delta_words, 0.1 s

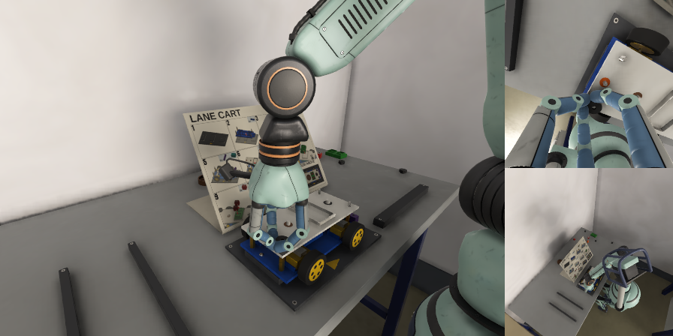R 39 271 344, 0 100 0, 81 0 59, 4, tips 0 -6 142, 11 5 143, -11 -5 140. Base. Camera 360, 0 37 93, 100 0 0

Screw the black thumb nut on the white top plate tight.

R right 4 up 1 away 3 cw 11 close 1t500510494i476495485m521501489 B500500500
